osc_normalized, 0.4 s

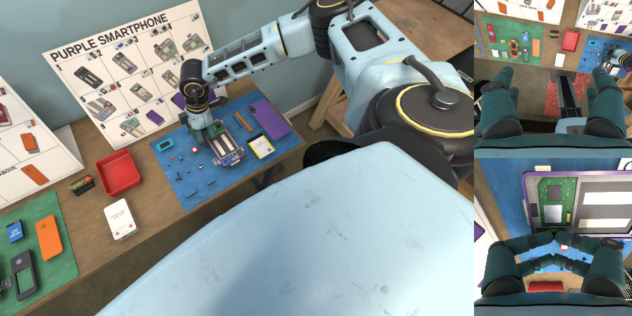R 459 -195 860, 2 10 -99, -99 15 0, 1, tips 19 -7 109, 19 10 109, -19 6 108, -19 -6 108. L 509 173 1317, 0 0 -100, 0 -100 0, 112, tips 19 66 131, 19 -66 131, -19 -66 131, -19 66 131. Base. Head -40 64. Camera 103 -43 1460, 33 -28 -90, -65 -76 0

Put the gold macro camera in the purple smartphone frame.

[-0.001, 0.009, -0.022, 0.000, 0.000, 0.000, 1.00, 0.000, 0.000, 0.000, 0.000, 0.000, 0.000, 0.000, 0.000, 0.000, 0.000, 0.000, 0.000, 0.000, 0.000, 0.000, 0.000, 0.000, 0.000, -1.00, 0.000, 0.000, 0.000, 0.000, 0.000, 0.000, 0.000, 0.000, 0.000, 0.000, 0.000, 0.000, 0.000, 0.000, 0.000, 0.000, 0.000]
